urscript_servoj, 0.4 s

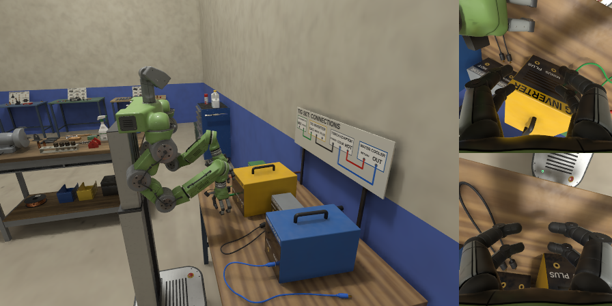R joints -11 -46 69 94 109 161 16, 343 -145 112, 0 0 -100, -24 97 0, 38, tips 18 -27 131, 18 27 130, -18 27 130, -18 -27 131. L joints -35 -38 87 83 58 -145 25, 397 -22 238, 29 -21 -94, -34 89 -30, 74, tips 19 45 147, 18 -45 147, -18 -45 147, -18 45 146. Torso joints 747. Base. Camera 153 -1299 877, 19 92 -35, 98 -21 -2
servoj([-0.1899, -0.7969, 1.1998, 1.6472, 1.9013, 2.8047, 0.2760]) # right
rq_move(179) # right
set_thumb([0.018, -0.027, 0.131]) # right
set_index([0.018, 0.027, 0.130]) # right
set_middle([-0.018, 0.027, 0.130]) # right
set_ring([-0.018, -0.027, 0.131]) # right
servoj([-0.6072, -0.6623, 1.5125, 1.4533, 1.0112, -2.5286, 0.4376]) # left
rq_move(106) # left
set_thumb([0.019, 0.045, 0.147]) # left
set_index([0.018, -0.045, 0.147]) # left
set_middle([-0.018, -0.045, 0.147]) # left
set_ring([-0.018, 0.045, 0.146]) # left
set_torso([0.747])
set_base([0.000, 0.000, 0.0000])

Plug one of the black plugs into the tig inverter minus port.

servoj([-0.1999, -0.7968, 1.2019, 1.6457, 1.8966, 2.8078, 0.2820]) # right
set_ring([-0.018, -0.026, 0.131]) # right
servoj([-0.5997, -0.6703, 1.5130, 1.4621, 1.0154, -2.5291, 0.4331]) # left
rq_move(107) # left
set_ring([-0.018, 0.045, 0.147]) # left
set_base([0.020, -0.099, 0.0060])
